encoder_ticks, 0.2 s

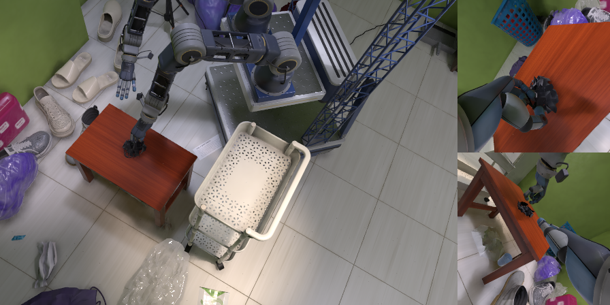R joints 20 79 12 85 -101 -41 23, 732 -85 388, 11 25 -96, 40 88 27, 24, tips 46 87 63, 22 121 81, 3 127 89, -15 122 82. L joints -2 68 2 100 56 -26 -19, 732 160 396, -5 -4 -100, -79 -61 7, 12, tips 14 -22 90, 14 -57 92, 5 -37 62, -8 -34 55. Torso joints 256. Camera 794 877 1842, -25 -35 -90, -95 28 16
2276,2944,2189,3015,897,1579,2312,24,46,87,63,22,121,81,3,127,89,-15,122,82,2030,2821,2066,3189,2690,1748,1829,12,14,-22,90,14,-57,92,5,-37,62,-8,-34,55,256

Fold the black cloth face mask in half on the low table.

2276,2944,2189,3016,898,1579,2312,25,47,87,63,22,121,81,3,129,85,-15,122,82,2027,2795,1988,3158,2784,1903,1716,13,14,-22,90,14,-57,92,5,-37,62,-8,-34,55,256
